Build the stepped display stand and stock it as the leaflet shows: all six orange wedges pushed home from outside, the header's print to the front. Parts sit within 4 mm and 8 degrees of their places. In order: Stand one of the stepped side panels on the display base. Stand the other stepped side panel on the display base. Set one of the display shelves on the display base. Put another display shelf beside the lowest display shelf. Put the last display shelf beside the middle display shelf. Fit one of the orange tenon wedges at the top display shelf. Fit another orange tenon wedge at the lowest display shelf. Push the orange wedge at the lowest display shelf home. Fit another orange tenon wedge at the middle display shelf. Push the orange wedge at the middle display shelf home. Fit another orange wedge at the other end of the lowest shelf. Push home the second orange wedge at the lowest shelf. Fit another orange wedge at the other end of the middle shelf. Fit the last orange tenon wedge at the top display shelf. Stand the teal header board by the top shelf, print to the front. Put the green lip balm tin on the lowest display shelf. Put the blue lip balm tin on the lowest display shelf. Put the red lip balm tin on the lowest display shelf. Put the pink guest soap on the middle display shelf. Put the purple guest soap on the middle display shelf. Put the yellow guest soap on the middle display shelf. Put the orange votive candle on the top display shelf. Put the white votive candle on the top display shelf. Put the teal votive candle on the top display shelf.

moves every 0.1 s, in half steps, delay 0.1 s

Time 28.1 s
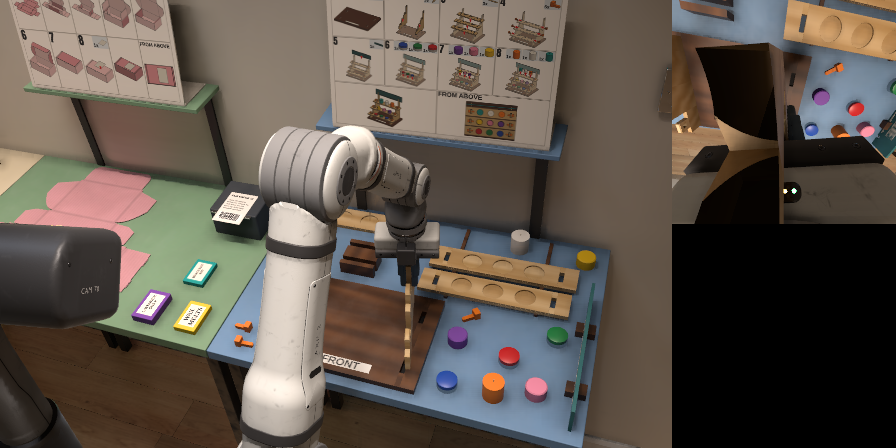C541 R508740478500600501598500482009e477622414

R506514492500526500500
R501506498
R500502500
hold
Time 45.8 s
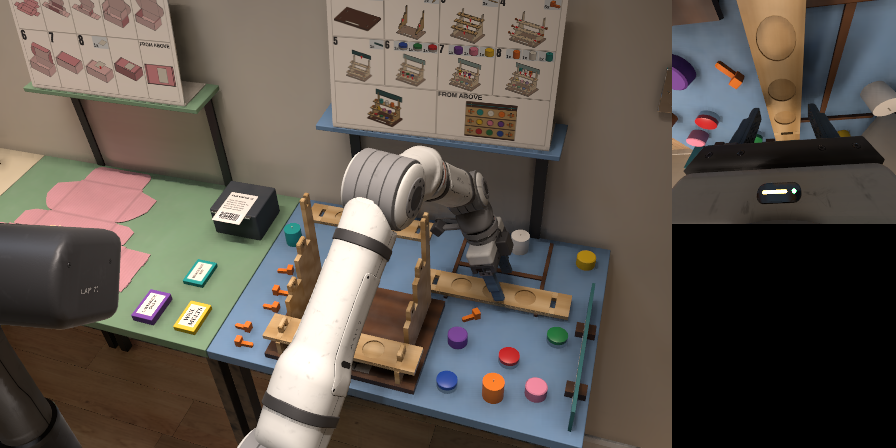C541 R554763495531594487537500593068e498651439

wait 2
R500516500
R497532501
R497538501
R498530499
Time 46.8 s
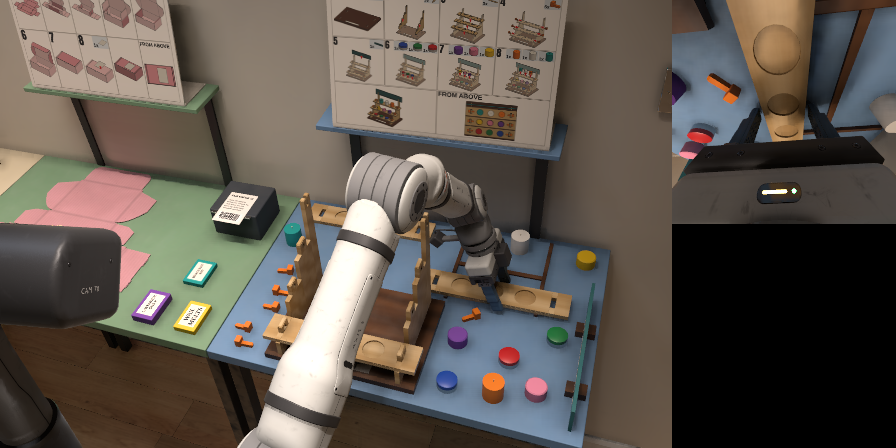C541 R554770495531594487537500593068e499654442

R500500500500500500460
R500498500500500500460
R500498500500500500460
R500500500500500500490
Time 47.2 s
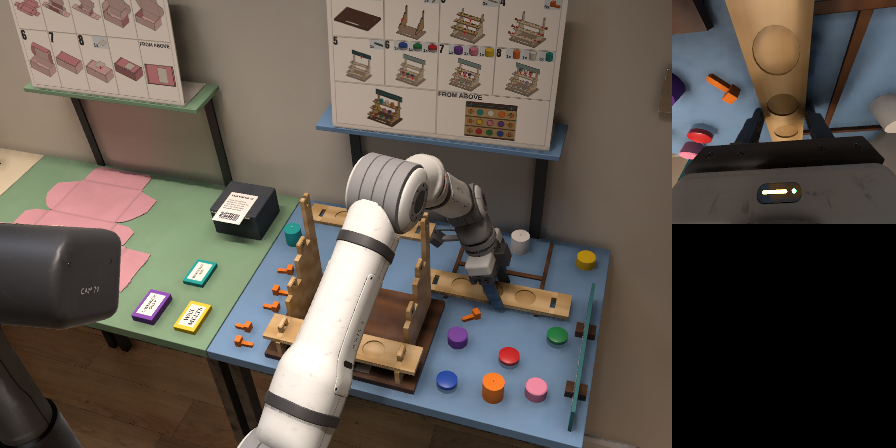C541 R554770495531594487537500593058e499654442

R500500500500500500490
R500498500500500500490
R500486500
R501474498
R501462498
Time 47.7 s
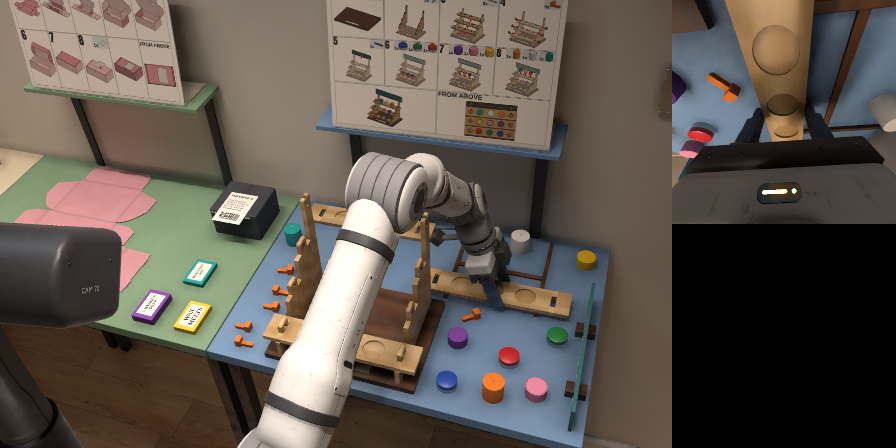C541 R554769495531594487537500593058e499654441

R499458497
R498464499
R500476500
R500488500
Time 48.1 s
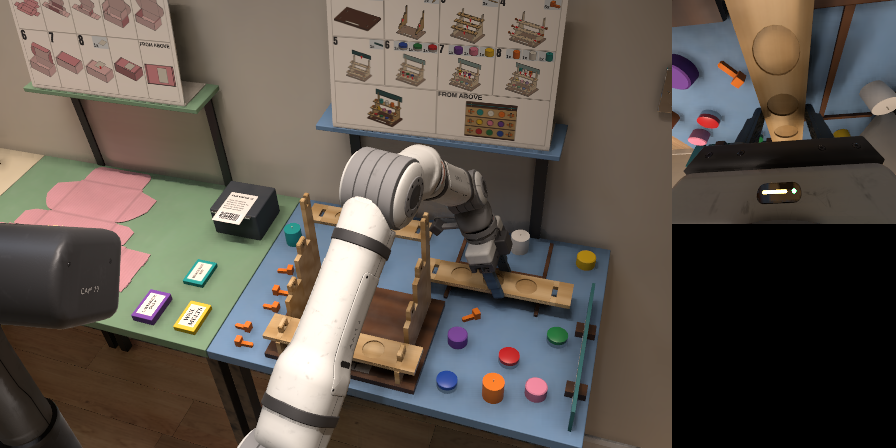C541 R554761495531594487537500593058e498650439

hold
hold
R500500500
hold
R500490500
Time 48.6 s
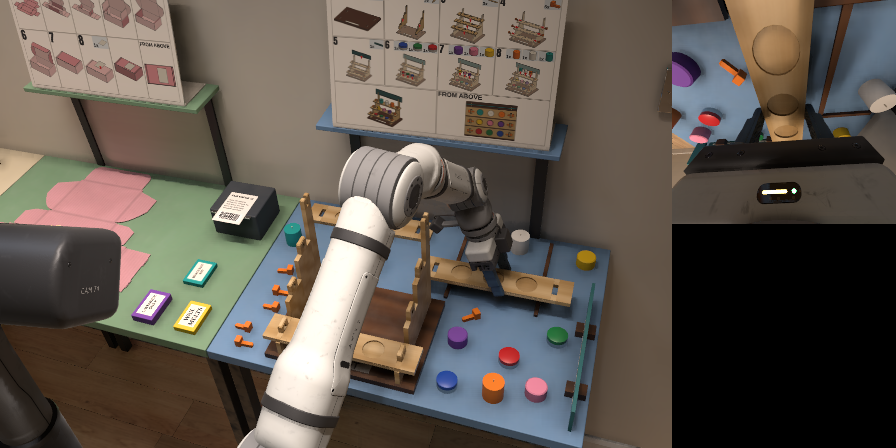C541 R554761495531594487537500593058e497649438

R500474500500502500500
R497448503
R492422503502504501500
R486400507501504503500
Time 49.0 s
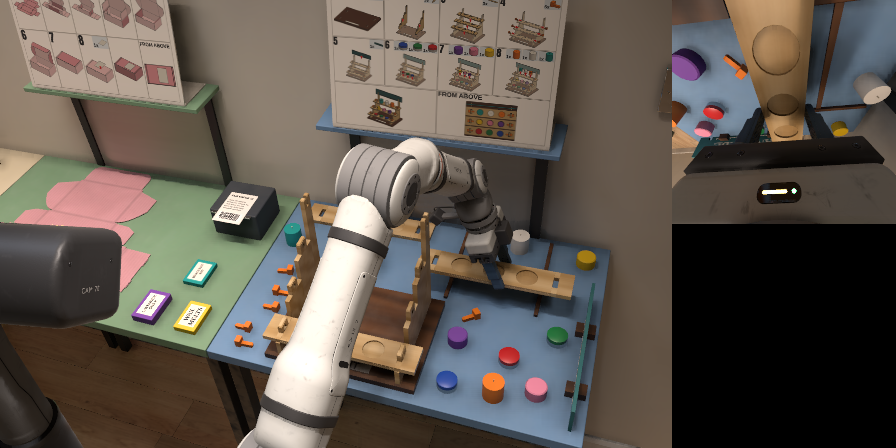C541 R554754496531594487538500593058e496647437

R481388507501504503500
R473386512501504503500
R464388512501504503500
R454392510501504503500
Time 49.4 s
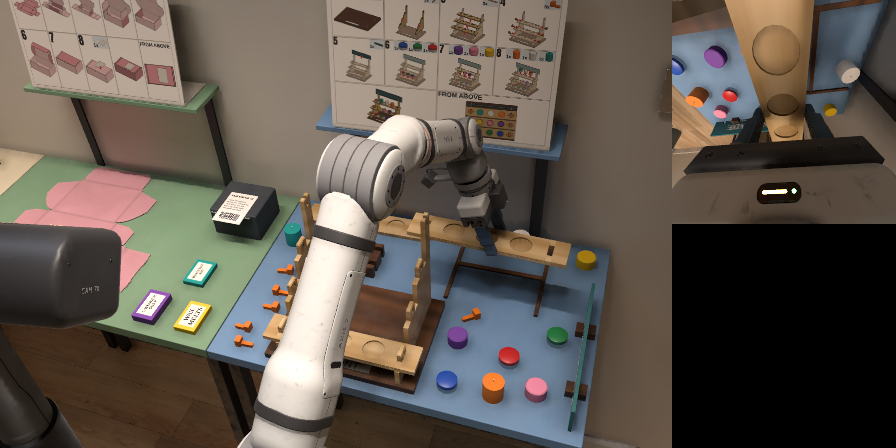C541 R549732497529595487541500591058e491638431

R444398507501504503500
R435406499
R424414489499502502500
R413432473
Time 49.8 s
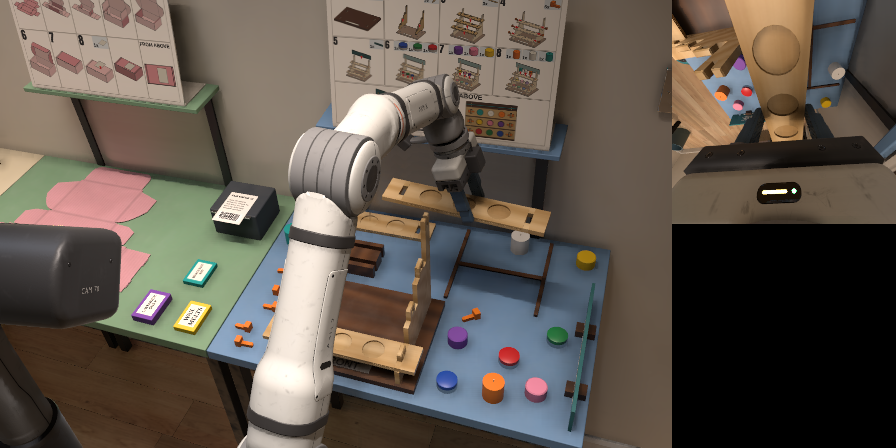C541 R537712498528595487542500591058e484631425

R406454457498498499500
R402480446
R401500441499496497500
R401520443499496497500
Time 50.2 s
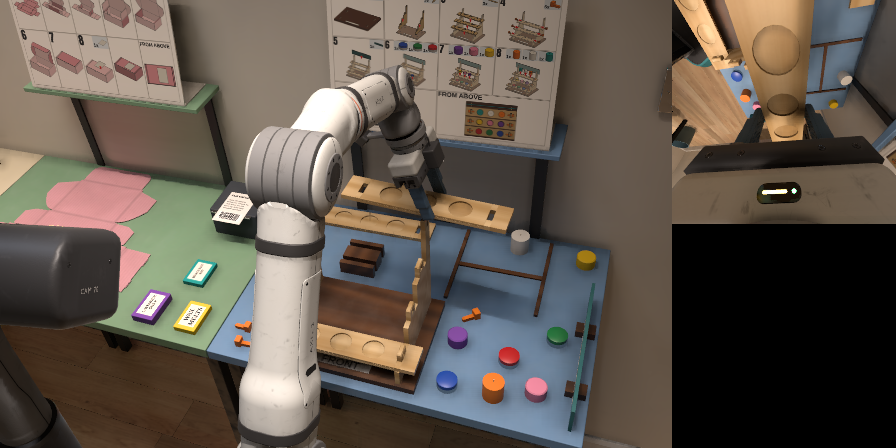C541 R518704489529595487542500591058e473622414

R402536446497496497500
R405552454
R411564464497498501500
R418576473499496502500
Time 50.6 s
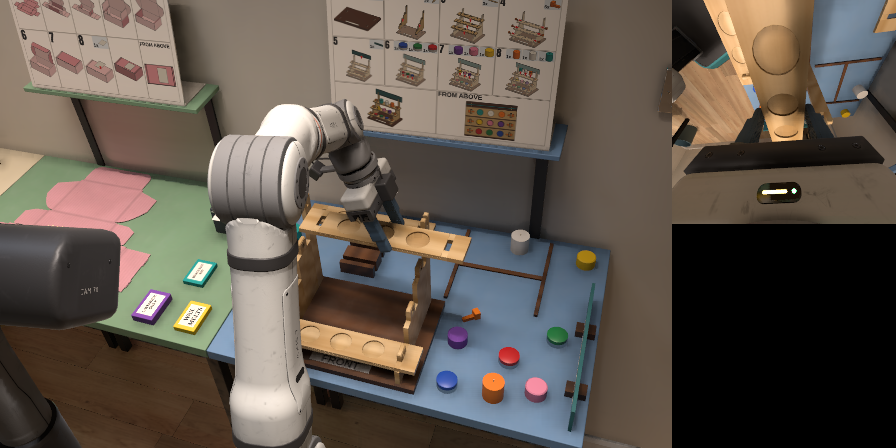C541 R499712479531594487539500592058e464616405

R425586481
R440592488
R459592492
R478576496
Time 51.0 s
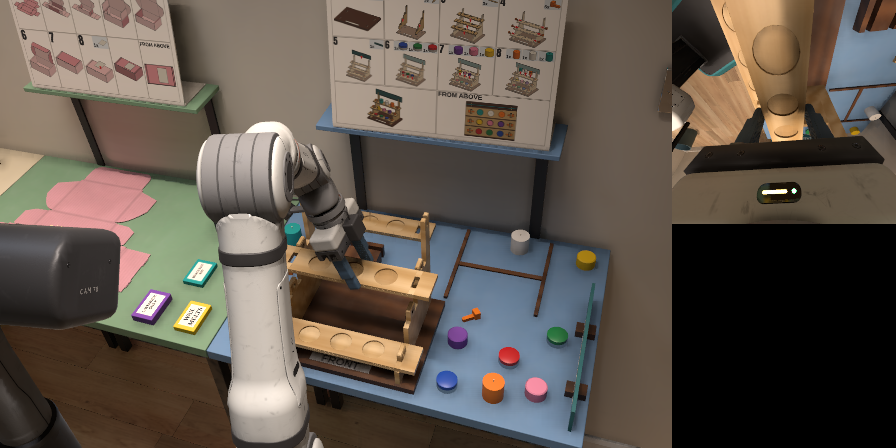C541 R485730475531594487538500593058e460617408

R489554499500498500500
R496528500
R498512499
hold
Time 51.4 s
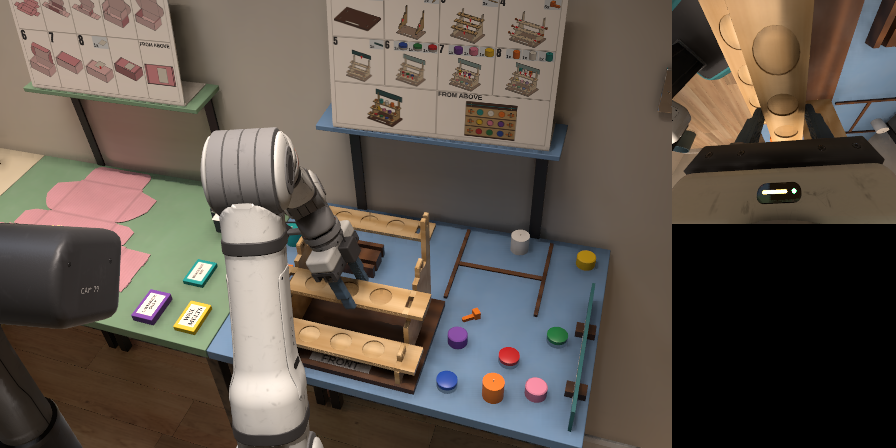C541 R483740475532594487537500593058e460620415

hold
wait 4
R501500503
R503500508
R502504505
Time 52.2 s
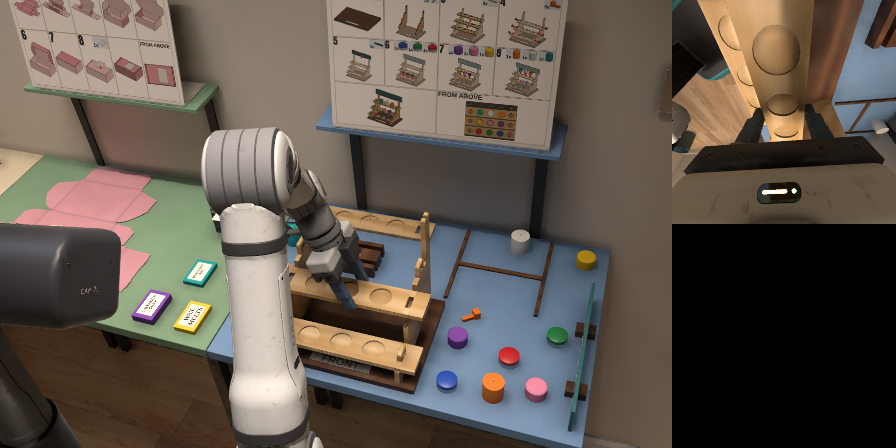C541 R483740476532594487537500593058e460620415

R501510503
R498514499
R500514500
hold
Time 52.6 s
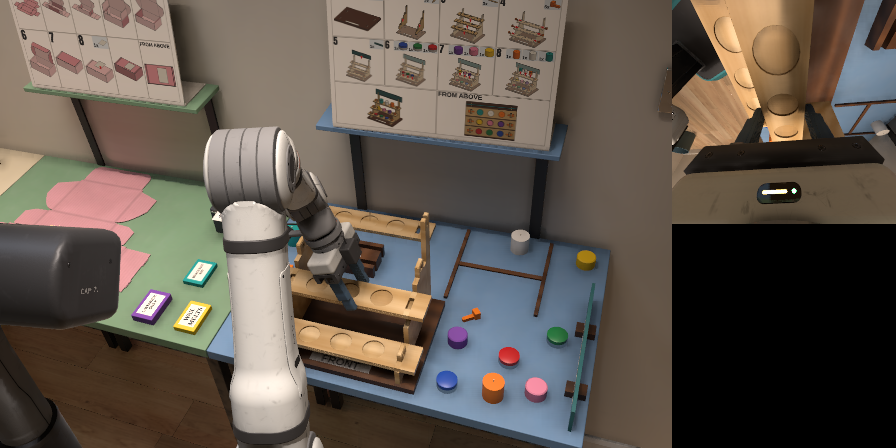C541 R483742476532594487537500593058e460621417

R501502498502500501500
hold
hold
hold
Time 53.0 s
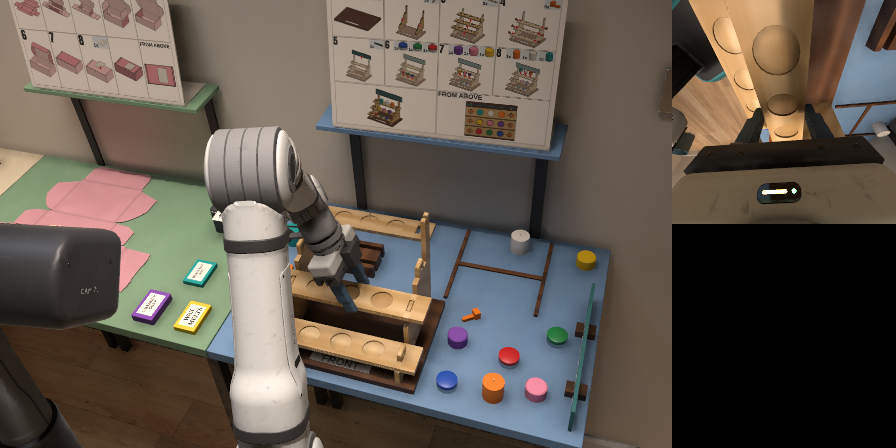C541 R483743476531594488537500593058e460622417

R500510500
R500520500
R500526500
R500520500
hold
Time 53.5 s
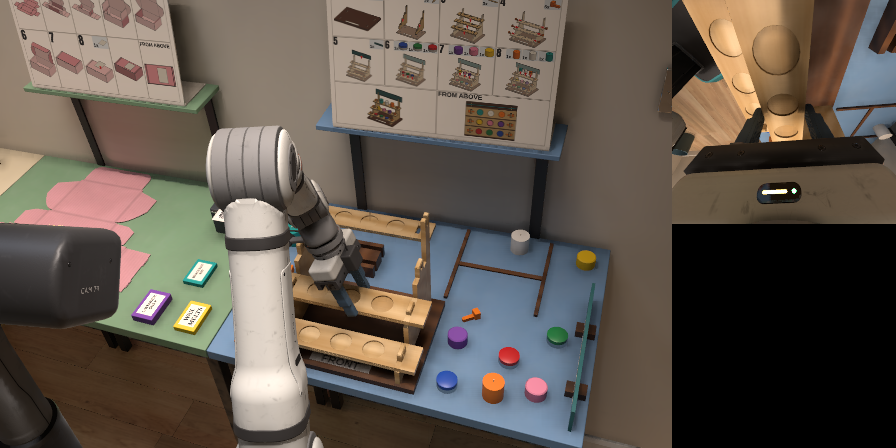C541 R483746476531594488537500593058e460623419

R500502500
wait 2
R500502500500500500515
R500502500500500500510
hold
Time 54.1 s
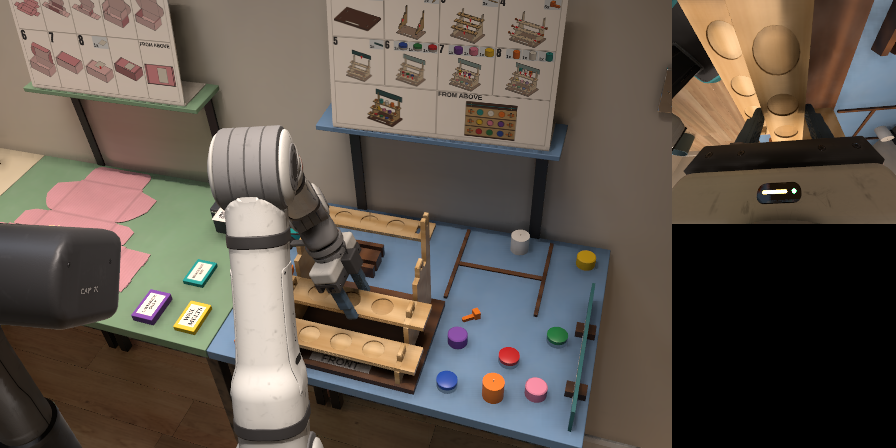C541 R483747476531594487537500593058e460623420

hold
hold
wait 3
R500482500
R498468504502502505500
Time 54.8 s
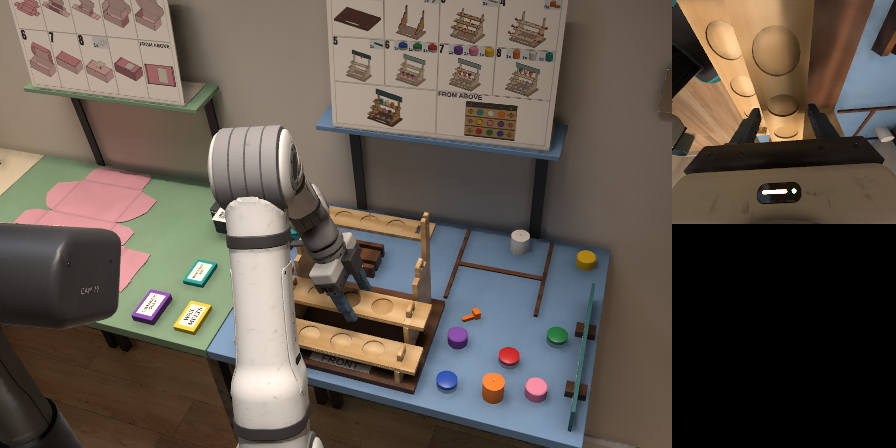C541 R483748476531594487537500593068e460623421

R495464524509506519500
R494474550515512534500
R494484585518514541500
R492494609520514542521
